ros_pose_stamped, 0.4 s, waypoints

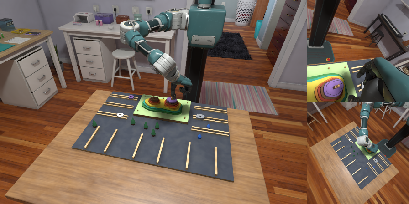R 496 -69 126, 0 1 -100, -69 73 1, 28, tips 15 17 124, 15 77 125, 6 43 74, -10 40 66, -22 39 60. Camera 1282 -30 667, -78 -17 -60, -21 98 0
pose: {position: {x: 0.4964, y: -0.0694, z: 0.1257}, orientation: {x: 0.369, y: -0.929, z: -0.003, w: 0.000}}
gripper: {position: 0.0280}
thumb: {thumb_x: 0.0151, thumb_y: 0.0171, thumb_z: 0.1242}
index: {index_x: 0.0152, index_y: 0.0766, index_z: 0.1254}
middle: {middle_x: 0.0062, middle_y: 0.0435, middle_z: 0.0743}
ring: {ring_x: -0.0096, ring_y: 0.0402, ring_z: 0.0662}
little: {little_x: -0.0216, little_y: 0.0392, little_z: 0.0595}

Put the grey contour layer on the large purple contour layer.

pose: {position: {x: 0.5062, y: 0.0004, z: 0.1225}, orientation: {x: 0.591, y: -0.807, z: -0.001, w: 0.002}}
gripper: {position: 0.0278}
thumb: {thumb_x: 0.0150, thumb_y: 0.0173, thumb_z: 0.1242}
index: {index_x: 0.0150, index_y: 0.0762, index_z: 0.1256}
middle: {middle_x: 0.0062, middle_y: 0.0435, middle_z: 0.0742}
ring: {ring_x: -0.0096, ring_y: 0.0401, ring_z: 0.0667}
little: {little_x: -0.0214, little_y: 0.0384, little_z: 0.0595}
